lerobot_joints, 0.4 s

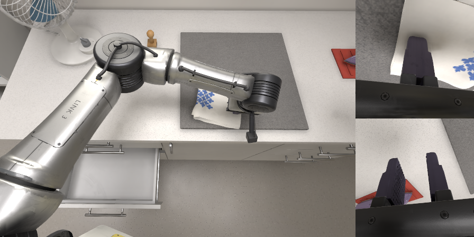R joints 103 56 -96 88 -83 95 -146, 562 -380 1104, 0 0 -100, 3 100 0, 30. L joints 83 2 -95 89 70 -88 98, 501 -94 944, 23 6 -97, -18 98 2, 0. Torso joints 334. Base. Camera 213 18 1457, 34 12 -93, 32 -95 0
{"right_j1.pos": 103.4, "right_j2.pos": 55.7, "right_j3.pos": -96.0, "right_j4.pos": 88.0, "right_j5.pos": -82.7, "right_j6.pos": 95.2, "right_j7.pos": -145.9, "right_grip.pos": 32, "left_j1.pos": 83.1, "left_j2.pos": 2.2, "left_j3.pos": -94.7, "left_j4.pos": 88.5, "left_j5.pos": 69.7, "left_j6.pos": -87.7, "left_j7.pos": 98.2, "left_grip.pos": 0, "t1.pos": 333.8, "forward.pos": 0.0, "left.pos": 0.0, "turn_left.pos": 0.0}

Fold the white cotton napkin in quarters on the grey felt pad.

{"right_j1.pos": 103.3, "right_j2.pos": 55.7, "right_j3.pos": -96.0, "right_j4.pos": 88.0, "right_j5.pos": -82.8, "right_j6.pos": 95.1, "right_j7.pos": -145.8, "right_grip.pos": 32, "left_j1.pos": 84.5, "left_j2.pos": 10.4, "left_j3.pos": -90.9, "left_j4.pos": 93.5, "left_j5.pos": 76.4, "left_j6.pos": -88.3, "left_j7.pos": 92.7, "left_grip.pos": 0, "t1.pos": 334.1, "forward.pos": 0.0, "left.pos": -0.1, "turn_left.pos": 0.0}
